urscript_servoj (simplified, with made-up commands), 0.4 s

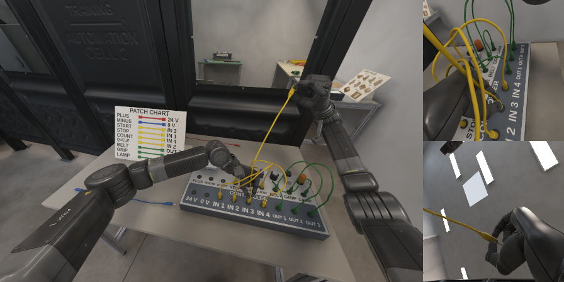R joints 62 33 -20 60 -9 85 63, 534 -238 1263, 29 92 27, -66 -2 75, 0, tips 17 35 106, 19 55 108, 6 45 62, -10 43 56, -22 42 51. L joints 74 11 -79 87 87 -57 8, 405 -148 908, -32 -13 -94, -37 93 0, 0, tips 15 -37 124, 16 -54 126, 6 -45 63, -10 -43 56, -22 -41 51. Torso joints 283. Base. Head 0 34. Camera 106 -2 1387, 80 0 -61, 0 -100 0
right: servoj([1.0834, 0.5837, -0.3524, 1.0430, -0.1488, 1.4801, 1.1006])
right: rq_move(254)
right: set_thumb([0.017, 0.035, 0.106])
right: set_index([0.019, 0.055, 0.108])
right: set_middle([0.006, 0.045, 0.062])
right: set_ring([-0.010, 0.043, 0.056])
right: set_little([-0.022, 0.042, 0.051])
left: servoj([1.2946, 0.1874, -1.3811, 1.5108, 1.5150, -0.9894, 0.1368])
left: rq_move(255)
left: set_thumb([0.015, -0.037, 0.124])
left: set_index([0.016, -0.054, 0.126])
left: set_middle([0.006, -0.045, 0.063])
left: set_ring([-0.010, -0.043, 0.056])
left: set_little([-0.022, -0.041, 0.051])
set_torso([0.283])
set_base([0.000, 0.000, 0.0000])
set_head([-0.0013, 0.6014])

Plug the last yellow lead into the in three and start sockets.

right: servoj([1.0841, 0.5832, -0.3525, 1.0417, -0.1488, 1.4806, 1.1005])
right: rq_move(255)
right: set_thumb([0.018, 0.049, 0.099])
right: set_index([0.023, 0.040, 0.096])
right: set_little([-0.021, 0.042, 0.052])
left: servoj([1.2812, 0.1853, -1.3857, 1.5017, 1.5091, -0.9816, 0.1255])
left: rq_move(254)
left: set_thumb([0.016, -0.049, 0.121])
left: set_index([0.018, -0.043, 0.121])
left: set_ring([-0.011, -0.043, 0.055])
left: set_little([-0.021, -0.041, 0.051])
set_base([0.000, 0.000, -0.0002])
set_head([-0.0028, 0.6013])
